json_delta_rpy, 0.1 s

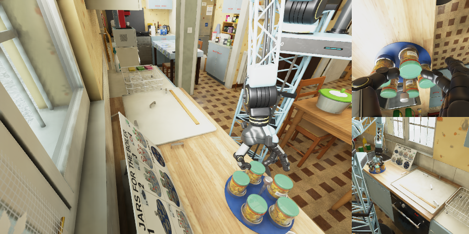R 626 -30 95, 20 25 -95, -54 83 11, 48, tips 0 -37 160, 30 95 176, 0 35 162, -30 95 176. Camera 1113 -154 589, -75 -34 -57, -43 90 2

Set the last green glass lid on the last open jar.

{"arm": {"position": {"x": -0.2, "y": 0.2, "z": 0.8}, "grip": 0.22, "thumb": {"thumb_x": 0.0, "thumb_y": -2.0, "thumb_z": 1.0}, "middle": {"middle_x": 0.0, "middle_y": 4.0, "middle_z": 2.0}}}
